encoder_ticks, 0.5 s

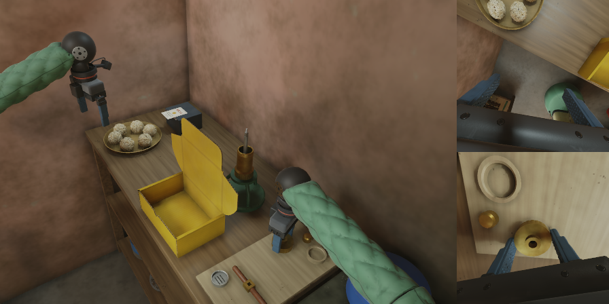R joints 83 28 -87 95 84 -90 -28, 802 -16 29, 0 0 -100, -100 -9 0, 60. L joints 61 77 -38 106 90 -114 26, 641 602 248, 0 0 -100, 0 -100 0, 110. Torso joints 530. Base. Camera 208 -313 804, 61 52 -59, 66 -75 3
2994,2368,1063,3129,3000,1022,1725,60,2739,2928,1621,3258,3076,749,2345,110,530,0,0,2048

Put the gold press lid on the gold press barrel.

3039,2352,1082,3118,3043,983,1553,50,2738,2929,1621,3258,3076,750,2345,110,530,0,0,2048
